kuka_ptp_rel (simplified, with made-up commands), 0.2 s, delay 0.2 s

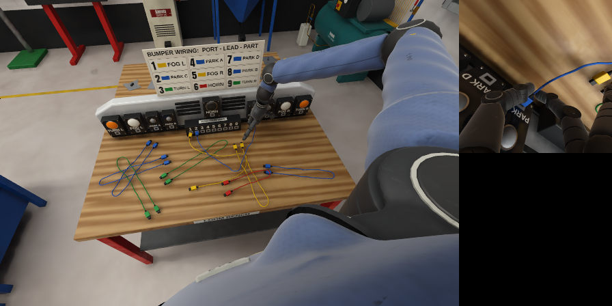R joints 83 64 -113 91 -50 -14 7, 761 -598 929, 23 -8 -97, -30 94 -15, 58, tips 0 -12 177, 15 126 155, -15 10 179. Torso joints 941. Base. Head -30 53. Camera 121 -48 1749, 52 -30 -80, -51 -86 0

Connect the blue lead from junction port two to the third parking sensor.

PTP_REL {A1 0.39, A2 -0.87, A3 -0.72, A4 -1.56, A5 0.43, A6 0.93, A7 -0.31}
SET_torso({t1 2.3})
